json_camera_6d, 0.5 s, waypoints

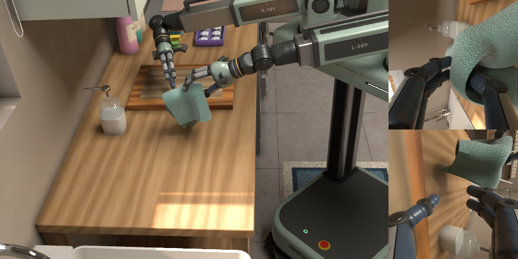R -79 -173 1733, 21 87 -45, -9 -44 -89, 40, tips 0 -29 145, 12 28 147, -12 28 147. L -15 -128 1544, -87 33 36, 49 67 56, 4, tips 0 14 147, 12 -8 148, -12 -7 148. Camera 1051, -9 -78 -62
{"right": {"position": [-0.079, -0.173, 1.733], "rotation": [0.974, -0.224, 0.018, -0.085, -0.442, -0.893], "gripper": 0.040, "thumb": [0.000, -0.029, 0.145], "index": [0.012, 0.028, 0.147], "middle": [-0.012, 0.028, 0.147]}, "left": {"position": [-0.015, -0.128, 1.544], "rotation": [0.057, -0.665, 0.745, 0.487, 0.670, 0.561], "gripper": 0.004, "thumb": [0.000, 0.014, 0.147], "index": [0.012, -0.008, 0.148], "middle": [-0.012, -0.007, 0.148]}}

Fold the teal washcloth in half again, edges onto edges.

{"right": {"position": [-0.079, -0.172, 1.732], "rotation": [0.974, -0.224, 0.018, -0.085, -0.442, -0.893], "gripper": 0.041, "thumb": [0.000, -0.029, 0.145], "index": [0.012, 0.028, 0.147], "middle": [-0.012, 0.028, 0.147]}, "left": {"position": [-0.019, -0.116, 1.525], "rotation": [0.068, -0.663, 0.746, 0.447, 0.689, 0.571], "gripper": 0.000, "thumb": [0.000, 0.000, 0.141], "index": [0.012, 0.003, 0.144], "middle": [-0.012, 0.002, 0.144]}}
